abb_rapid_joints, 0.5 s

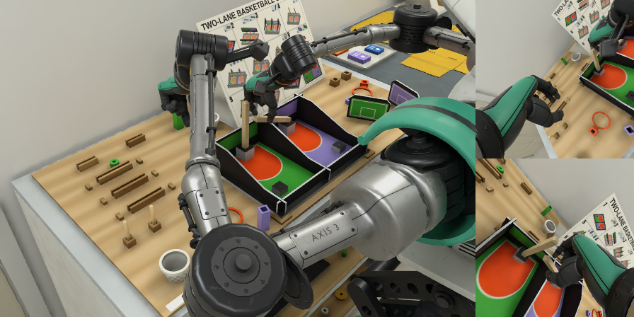R joints 92 18 -86 100 48 -93 73, 508 27 123, 1 -17 -98, 100 6 0, 18, tips 15 23 124, 15 70 125, 6 43 74, -10 40 66, -21 40 59. L joints 78 84 -50 124 88 -74 21, 445 280 243, 0 0 -100, -94 34 -1, 24, tips 15 -27 124, 24 -67 125, 6 -66 125, -10 -40 66, -22 -40 59. Torso joints 255. Base. Camera -109 700 707, 57 -54 -62, -69 -72 0
T_ROB_R: MoveAbsJ [91.8,17.5,-86.4,99.9,47.8,-93.5,73.4], vmax, fine, tool0;
T_ROB_R: g_MoveTo 18.3;
T_ROB_R: Set_thumb [14.8,23.2,124.2];
T_ROB_R: Set_index [15.2,69.8,125.1];
T_ROB_R: Set_middle [6.3,43.4,73.9];
T_ROB_R: Set_ring [-9.6,40.1,66.2];
T_ROB_R: Set_little [-20.7,39.7,59.1];
T_ROB_L: MoveAbsJ [77.9,84.1,-49.9,123.9,87.8,-73.9,20.8], vmax, fine, tool0;
T_ROB_L: g_MoveTo 24.4;
T_ROB_L: Set_thumb [15.5,-27.0,124.3];
T_ROB_L: Set_index [23.8,-66.5,125.5];
T_ROB_L: Set_middle [6.4,-66.4,125.5];
T_ROB_L: Set_ring [-9.7,-40.5,66.2];
T_ROB_L: Set_little [-21.6,-39.5,59.3];
Set_torso [255.5];
Set_base [0.0,0.0,0.0];

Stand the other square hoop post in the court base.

T_ROB_R: MoveAbsJ [91.2,18.0,-87.8,100.2,47.1,-92.2,74.2], vmax, fine, tool0;
T_ROB_R: Set_thumb [14.6,23.8,124.2];
T_ROB_R: Set_index [14.7,69.8,125.1];
T_ROB_R: Set_middle [6.3,44.0,73.1];
T_ROB_R: Set_ring [-9.6,40.2,66.4];
T_ROB_R: Set_little [-20.2,39.8,58.6];
T_ROB_L: MoveAbsJ [77.6,84.2,-50.1,123.9,87.6,-73.6,20.8], vmax, fine, tool0;
T_ROB_L: g_MoveTo 24.5;
T_ROB_L: Set_thumb [15.3,-26.7,124.2];
T_ROB_L: Set_index [23.8,-66.4,125.4];
T_ROB_L: Set_middle [6.5,-65.9,125.5];
T_ROB_L: Set_ring [-9.7,-40.5,66.3];
T_ROB_L: Set_little [-20.7,-39.5,58.9];
Set_torso [257.0];
Set_base [0.1,-0.2,0.0];
